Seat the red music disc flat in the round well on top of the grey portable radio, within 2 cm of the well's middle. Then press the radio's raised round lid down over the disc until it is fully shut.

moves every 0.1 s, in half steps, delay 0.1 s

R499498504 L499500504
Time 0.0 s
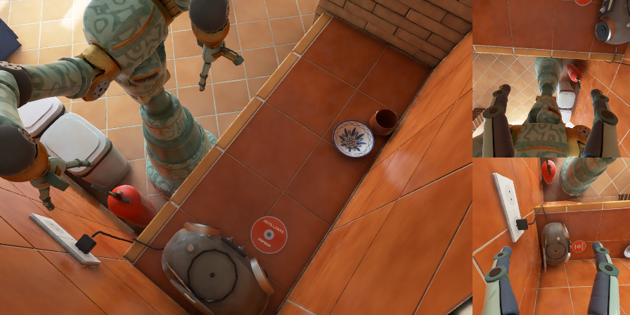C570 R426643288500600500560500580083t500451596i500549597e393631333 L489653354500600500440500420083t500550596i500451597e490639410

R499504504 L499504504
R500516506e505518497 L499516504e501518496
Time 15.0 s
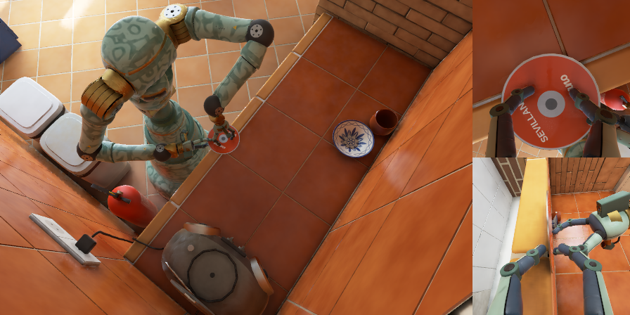C570 R475773362597500523500400500011t500490597i500512597e370768355 L489771362517594470412500453037t500525597i500477597e516700418

Rt500506500i500494500
Rt500502499i500494499
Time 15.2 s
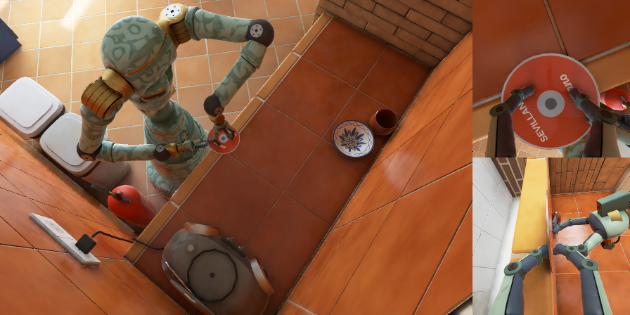C570 R475773362597500523500400500004t500493597i500508597e370768355 L489771362517594470412501453038t500525597i500476597e516700418

Rt500503498i500497498
Rt500508496i500491495
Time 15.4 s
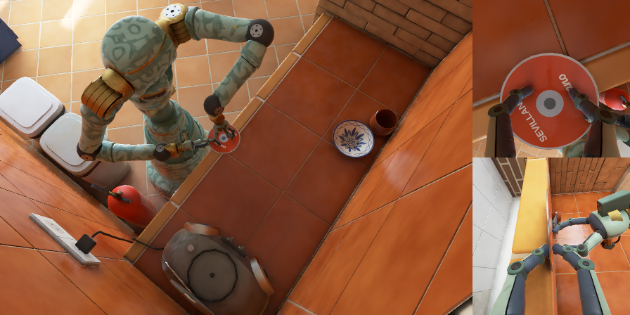C570 R475774362597500523500400500000t500494598i500505597e370768355 L489771362517594470412500453039t500524597i500475597e516700418

Rt500513493i500485491 Li500495501
R500498500t500515491i500482489
hold
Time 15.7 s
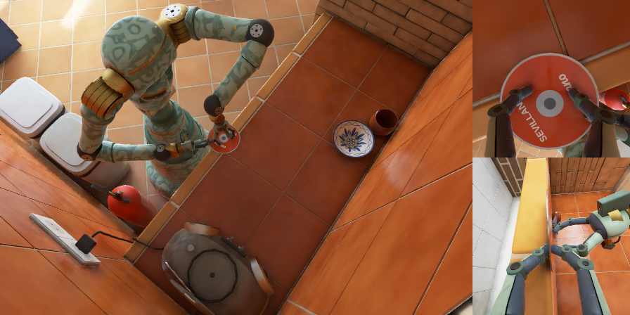C570 R475774362597500523500400500000t500495597i500504596e370768355 L489771362517594470412500453039t500525597i500475597e516700418

Lt500499500i500496501
Rt500514492
hold
L500496503
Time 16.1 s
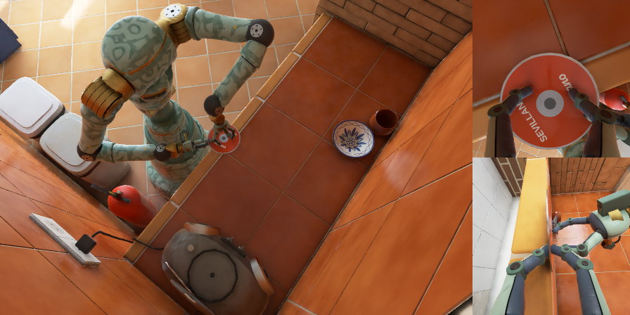C570 R475773362597500523500400500000t500495596i500503596e370768354 L489771362517594470412500453039t500525597i500475597e516700418

L503478505i500497501
L511452512
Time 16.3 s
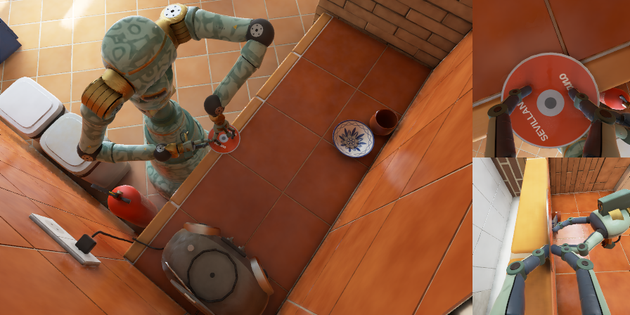C570 R475773362597500523500400500000t500496596i500503596e370768354 L489770362516594470412500453040t500524597i500473598e516700418

L523430523i500503499
R499498504e502494483 L523438523i500504499
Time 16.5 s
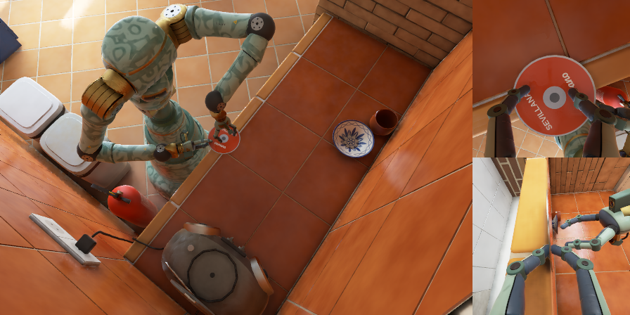C570 R475773362597500523500400500000t500496596i500503596e370768354 L491764364516594470412500452041t500524597i500472598e517697421

Re503488460 L512468513
Re505486454
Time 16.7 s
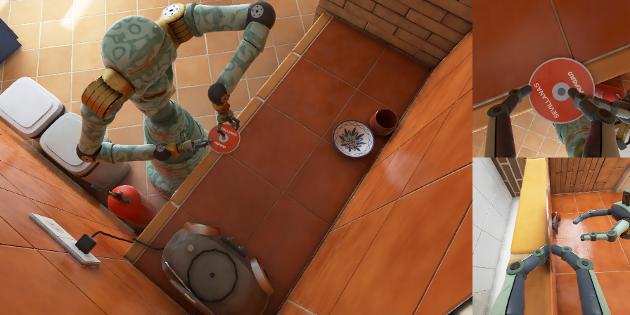C570 R475773363597500523500400500000t500496596i500503596e370768353 L493758366516594470412500452038t500524597i500475597e517692427

R498500499e505488464
Re504492477
